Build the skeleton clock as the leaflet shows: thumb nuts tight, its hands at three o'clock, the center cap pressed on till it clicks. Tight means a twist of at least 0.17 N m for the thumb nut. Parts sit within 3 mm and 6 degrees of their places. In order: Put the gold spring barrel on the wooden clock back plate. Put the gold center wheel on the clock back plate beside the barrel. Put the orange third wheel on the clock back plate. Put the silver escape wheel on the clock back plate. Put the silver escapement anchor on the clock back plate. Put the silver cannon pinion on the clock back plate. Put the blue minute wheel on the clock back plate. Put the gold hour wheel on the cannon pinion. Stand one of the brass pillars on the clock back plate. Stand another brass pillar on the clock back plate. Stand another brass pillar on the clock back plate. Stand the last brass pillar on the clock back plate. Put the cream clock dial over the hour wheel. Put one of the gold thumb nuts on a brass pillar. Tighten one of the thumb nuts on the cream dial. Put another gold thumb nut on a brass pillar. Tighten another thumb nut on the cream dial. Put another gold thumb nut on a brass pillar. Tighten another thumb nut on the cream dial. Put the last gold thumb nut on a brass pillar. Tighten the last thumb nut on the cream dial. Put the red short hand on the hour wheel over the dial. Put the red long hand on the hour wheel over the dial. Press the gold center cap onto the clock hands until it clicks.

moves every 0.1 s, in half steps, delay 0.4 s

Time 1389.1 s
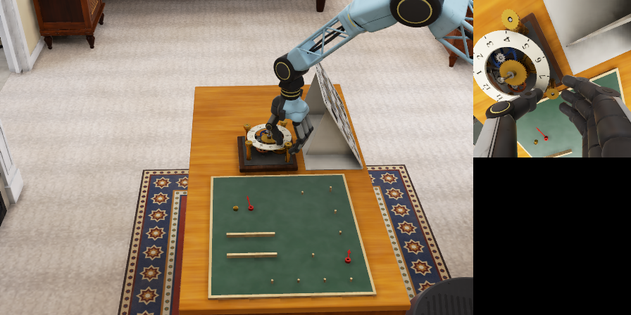C537 R535773627500600500595500469033t500471676i530526678m500527678r470527678e600627574

R498504501498388501500
R498502501498388501500
R498504501500390500500
R497504502500390500500
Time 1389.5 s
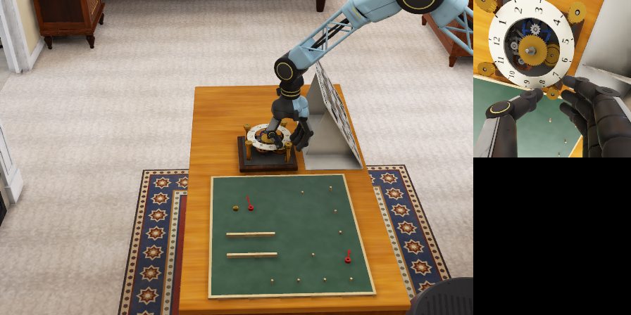C537 R536773627500600501586499552033t500471676i530526678m500527678r470527678e604624584

R497504499500390500500
R498504501498388501500e534488557
R500504500497388499500e535490558
R498504501499390498500e534492557
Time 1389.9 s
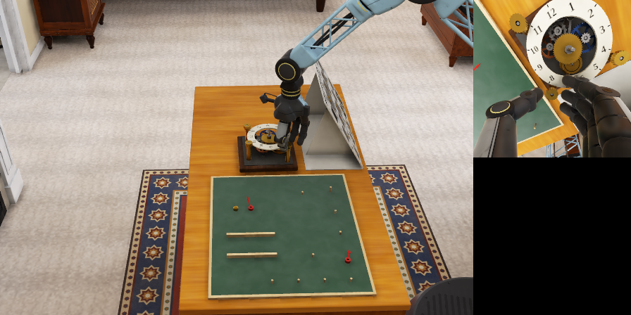C537 R536773627500600501534500594033t500471676i530526678m500527678r470527678e608623593

R498504501500390500500e533492550
R497504499498390501500
R498504501498390501500
R497504502500390500500
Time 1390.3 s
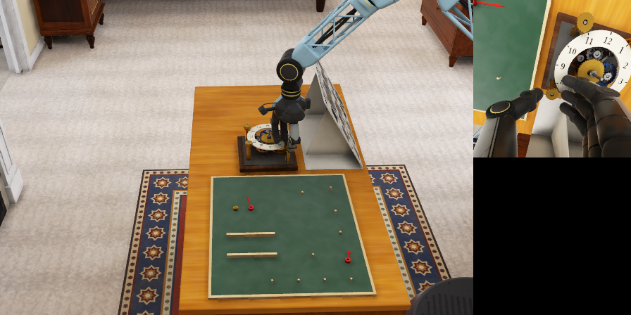C537 R536773627500600500459500591033t500471676i530526678m500527678r470527678e612624605

R498504501500390500500
R497502499499392498500
R498504501499394498500e534508552
R498504501500394500500
